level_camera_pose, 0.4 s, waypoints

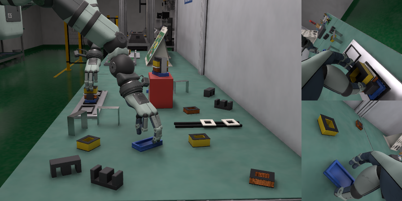R -8 308 791, 0 100 0, 64 0 -77, 60, tips 13 4 104, 20 76 105, 6 76 105, -8 33 55. L -240 270 1213, 0 100 -1, -3 1 100, 37, tips 13 -14 104, 20 -64 105, 5 -64 105, -9 -36 47. Base. Camera 342, 0 26 97, 100 -1 0
R498577448500600500564500423060t500500500i500500500m500500500r500500500 L440568553500600499497501600037t500500500i500500500m500500500r500500500 B500500500

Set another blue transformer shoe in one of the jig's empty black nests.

Rm500499500r500501499 L440568553500600500496500600022t501477495i499513498m500512497r500500501
